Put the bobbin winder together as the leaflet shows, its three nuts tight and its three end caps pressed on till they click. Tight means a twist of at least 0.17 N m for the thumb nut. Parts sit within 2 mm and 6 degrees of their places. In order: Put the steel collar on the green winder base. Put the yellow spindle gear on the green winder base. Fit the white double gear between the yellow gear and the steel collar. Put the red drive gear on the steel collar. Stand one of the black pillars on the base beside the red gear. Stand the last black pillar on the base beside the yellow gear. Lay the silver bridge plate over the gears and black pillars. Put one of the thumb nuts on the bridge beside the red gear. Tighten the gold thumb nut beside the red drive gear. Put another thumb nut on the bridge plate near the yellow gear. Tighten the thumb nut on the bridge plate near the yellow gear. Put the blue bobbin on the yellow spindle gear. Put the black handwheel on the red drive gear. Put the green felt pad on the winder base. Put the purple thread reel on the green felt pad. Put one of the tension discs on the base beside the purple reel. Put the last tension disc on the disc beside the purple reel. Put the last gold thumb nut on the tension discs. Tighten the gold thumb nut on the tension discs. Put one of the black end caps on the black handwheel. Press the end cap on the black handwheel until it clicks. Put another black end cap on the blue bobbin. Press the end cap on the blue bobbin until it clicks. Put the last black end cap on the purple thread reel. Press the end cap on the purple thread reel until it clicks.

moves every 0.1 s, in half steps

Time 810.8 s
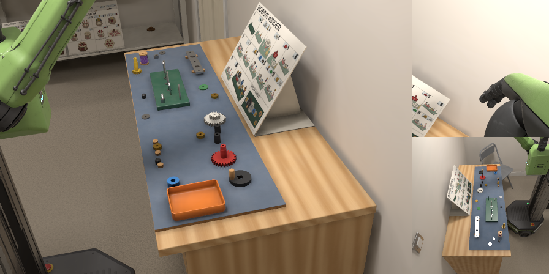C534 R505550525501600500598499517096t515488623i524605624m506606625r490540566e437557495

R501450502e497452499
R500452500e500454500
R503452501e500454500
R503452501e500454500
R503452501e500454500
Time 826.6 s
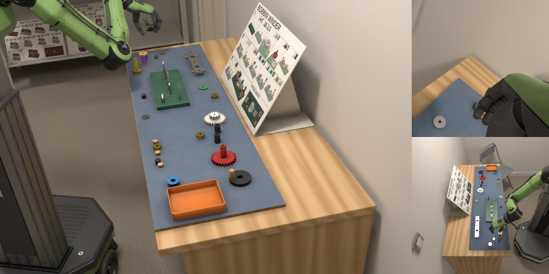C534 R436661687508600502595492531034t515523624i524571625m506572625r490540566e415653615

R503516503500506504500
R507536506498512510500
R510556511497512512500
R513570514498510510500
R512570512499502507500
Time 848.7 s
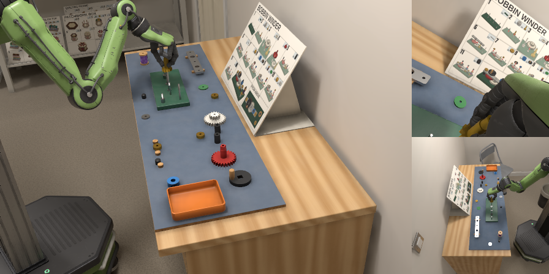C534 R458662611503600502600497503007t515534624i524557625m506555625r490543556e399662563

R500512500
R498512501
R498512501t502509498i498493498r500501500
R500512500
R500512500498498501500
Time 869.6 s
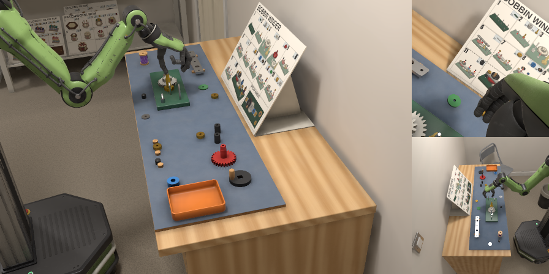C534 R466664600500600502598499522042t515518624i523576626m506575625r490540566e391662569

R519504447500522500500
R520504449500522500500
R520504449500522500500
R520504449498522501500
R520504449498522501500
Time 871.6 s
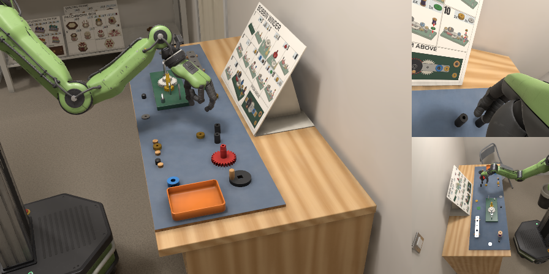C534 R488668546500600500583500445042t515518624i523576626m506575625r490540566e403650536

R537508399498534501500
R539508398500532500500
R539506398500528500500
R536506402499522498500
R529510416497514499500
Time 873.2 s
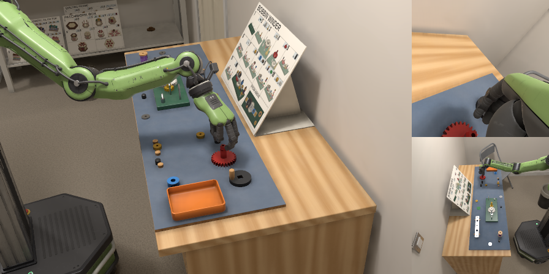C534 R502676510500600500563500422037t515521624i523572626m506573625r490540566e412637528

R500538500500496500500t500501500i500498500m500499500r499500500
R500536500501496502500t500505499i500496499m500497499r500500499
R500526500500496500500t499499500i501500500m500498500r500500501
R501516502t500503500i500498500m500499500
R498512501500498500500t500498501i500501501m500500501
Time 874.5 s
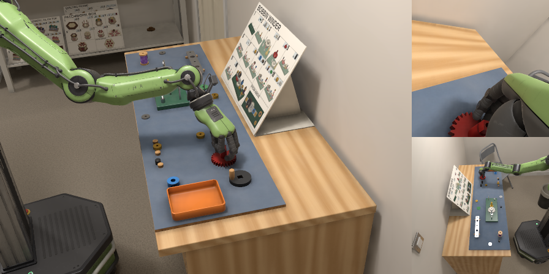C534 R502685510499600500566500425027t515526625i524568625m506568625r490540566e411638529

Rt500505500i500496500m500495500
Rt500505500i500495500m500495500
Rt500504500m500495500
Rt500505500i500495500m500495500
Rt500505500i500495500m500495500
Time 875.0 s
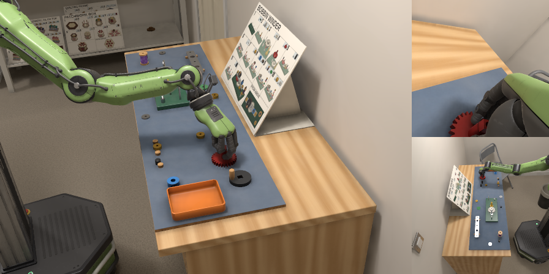C534 R502685510499600500566500425013t515533625i524561625m506560626r490540566e411638529

Rt500501500i500495500m500495500
Ri500495500m500500499
Rt500506498i499499499m500498498
Rt501513496i499498498m500496498r500500498
Rt501514496i499497498m500495498r500500497
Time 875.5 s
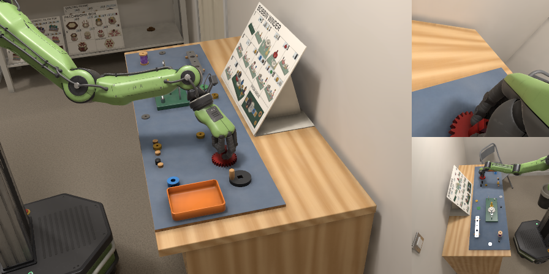C534 R502685510499600500566500425009t515535624i524560625m506559625r490540565e411638529

R500494500t501511497i499495499r500500497
R500482500500502500500m500494498r500500497
R499466503500504500500r500500497
R497454508500504500500r500500497
R488448527
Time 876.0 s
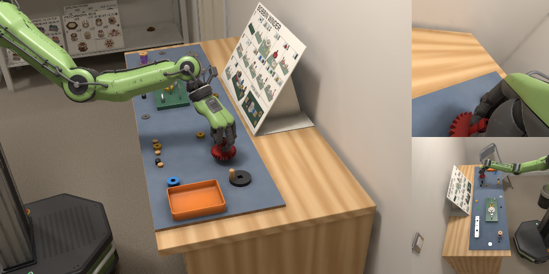C534 R501678511500600500564500423009t515535624i524559626m506559625r490540560e411638529

R474448558500498500500i499495498r500501497
R461458587500490500500
R455472598500482500500t501512496i499494498m499493497r500501498
R453482603501476502500t501514496i499493498r500501498
R453484603501472502500t501515495
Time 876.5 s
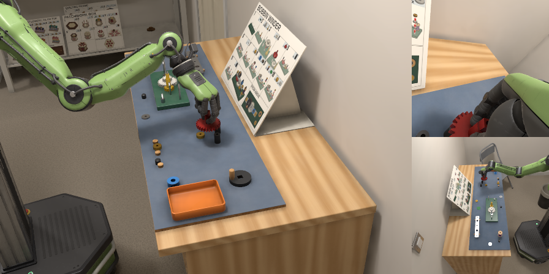C534 R490669533500600500574500433008t515535624i524559625m506559625r490542556e405645530

R460486594501470502500m500493497r500501499
R471490575501474502500t501514495
R476494562501478502500i498493497r500501500
R477492555501480502500t500511496i498494497m500494497
R478492552500480500500t500509497i499495498m500495498
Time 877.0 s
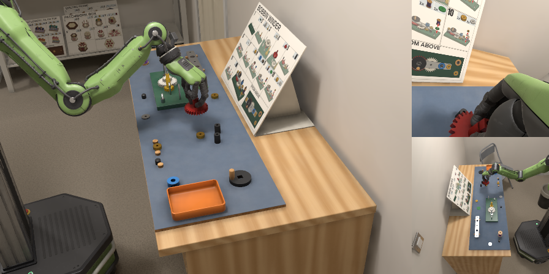C534 R482666551500600499587500450009t515535624i523559625m506559625r490543556e401652536

R479492554500480500500
R477492555500478500500
R477492555500478500500
R476492553500478500500
R478492552501478502500
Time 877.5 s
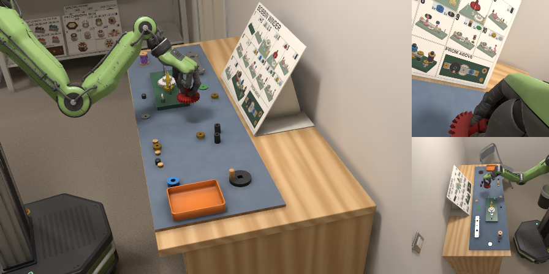C534 R476664564500600500595500469009t515535624i524559625m506559625r490543556e398656542

R478492552501478502500
R478490552500476500500
R476492553500476500500
R476492553500476500500
R476492553501476502500
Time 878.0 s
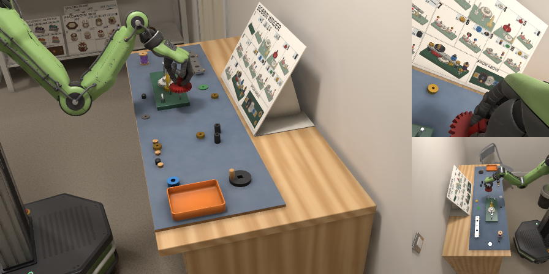C534 R470662577500600499599500490009t515535624i524559625m506559625r490543556e396659551

R476492553501476502500
R478490552500476500500
R478490552500476500500
R476490553500476500500
R476492553500476500500
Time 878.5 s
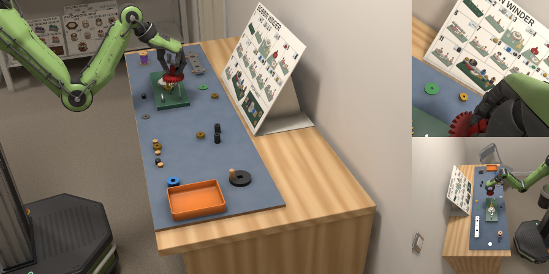C534 R464659591500600499599500512009t515535624i524559625m506559625r490543556e393661561

R476492553500476500500
R476490553500476500500
R482492542500480500500
R490496522
hold
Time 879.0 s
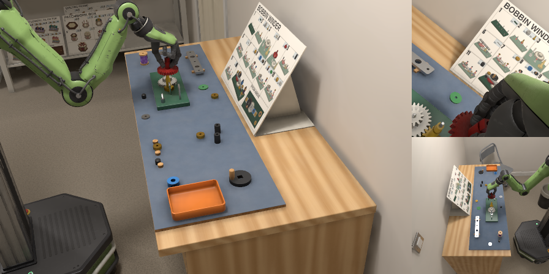C534 R460658600500600499596500528009t515535624i524559625m506559625r490543556e391661570

hold
B500500501
B500500510
R500500500500500500500 B500500526
R501500502 B500500545
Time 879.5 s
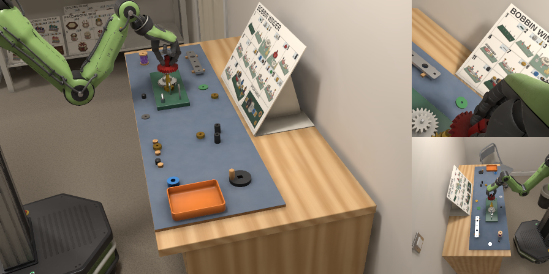C534 R459658607500600500595500532009t515535624i524559625m506559625r490543556e392661573

R500500504 B500500558
B500500565
B500500565
R500498500 B500500559
B500500548
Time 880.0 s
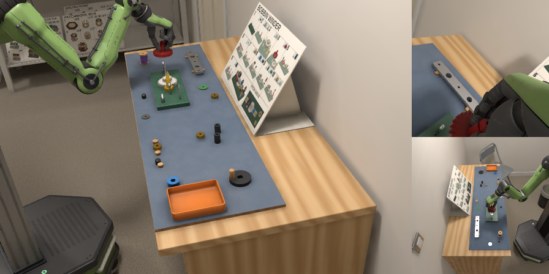C534 R452658639500600500585500553009t515535624i524559625m506559625r490543556e394661590

B500500531
R499500498 B500500513
R500500496
hold
hold
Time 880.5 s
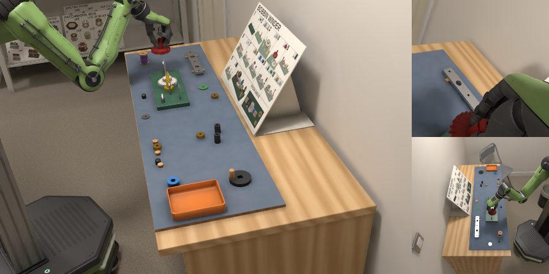C534 R451658643500600499583500556009t515535624i524559625m506559625r490543556e394661594

hold
R501500497
R505500482501508497500
R509502467501512497500
R508506461498510496500
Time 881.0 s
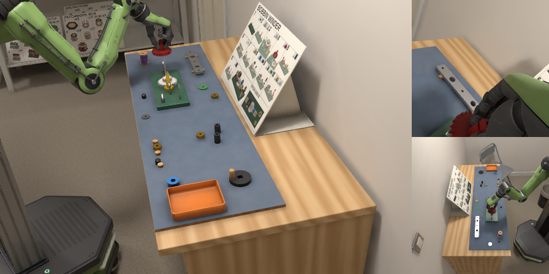C534 R452658639501600500586499551009t515535624i524559625m506559625r490543556e395662591

R508510465494506496500
R507514477494502496500
R503516488
R502510495
hold
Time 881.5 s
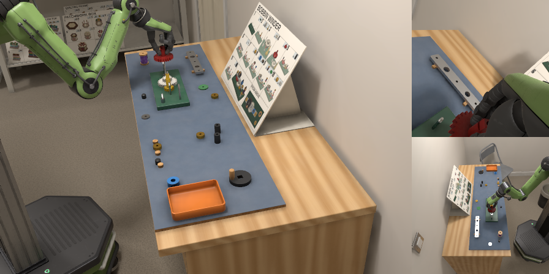C534 R453661634503600497587499549009t515535624i524559625m506559625r490543556e394664585

R500500500
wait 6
R498502501
R500504500
R500508500
R500510500
R500512500
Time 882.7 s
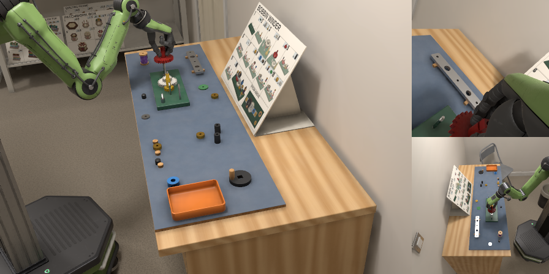C534 R453663634503600497587499550009t515535624i524559625m506559625r490543556e394664585

R500512500501500497500
R500512500
R500510500500500500500
R500510500
R500512500
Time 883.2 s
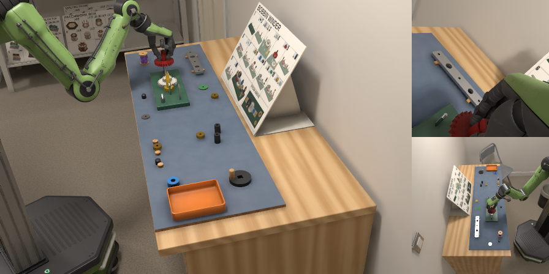C534 R453666634504600497587498550009t515535624i524559625m506559625r490543556e392665583

R500512500
R500512500
R500512500
R500512500
R500512500
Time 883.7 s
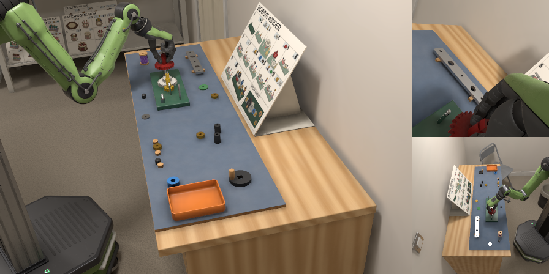C534 R453669634504600497587498550009t515535624i524559625m506559625r490543556e390666582

R500512500
R500512500
R500510500
R500510500
R500512500500500500500
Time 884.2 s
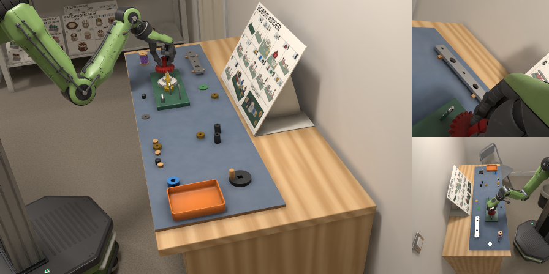C534 R453672634504600497587498550009t515535624i524559625m506559625r490543556e389667581

R500514500
R500512500
R500512500
R500512500
R500512500
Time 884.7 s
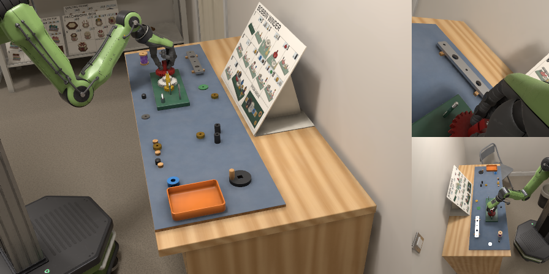C534 R453676634503600497587498550009t515535624i524559625m506559625r490543556e387668580

R500510500t501510497m500494497
R500510500
R500508500500500500500
hold
R500502500
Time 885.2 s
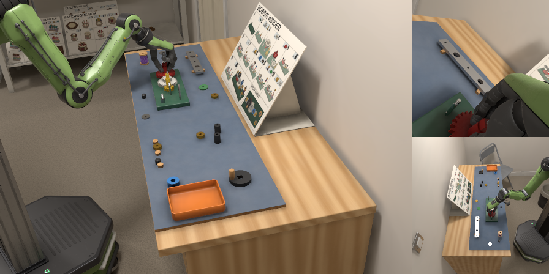C534 R453678634504600497587498550009t516535624i524559625m506559625r490543556e386668579

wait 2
Rt500505499i499497499m500497499
R500500500t500499500i500499500m500499500
R500498500t500499500i500502500m500502500
R500496500t500498500i500503500m500503500
R500482500500502500500t500497500i500504500m500504500
R500462500t500494500i500506500m500506500r500499502
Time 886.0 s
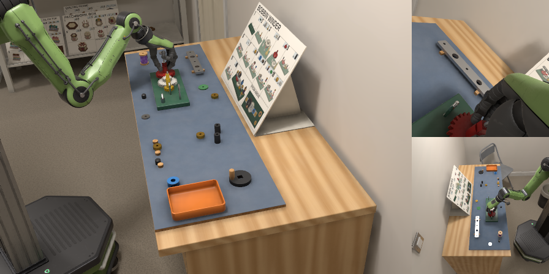C534 R453675634503600497587498549017t515531625i524563625m506563625r490543556e387668580

R502438499500504500500i500504500r500498506
R503422497501508502500r500497507
R509440482501514502500i500501500r500499506
R517466466501520502500r500500504
R519480456500524500500
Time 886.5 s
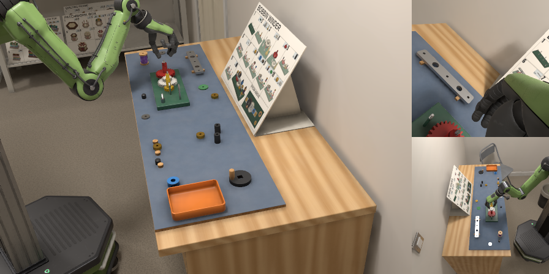C534 R456661629502600498592499538025t515527625i524567625m506567625r490541565e396664582

R518484454500524500500
R519494451500526500500r500500501
R521504451500528500500
R522508448500530500500
R522508448500528500500
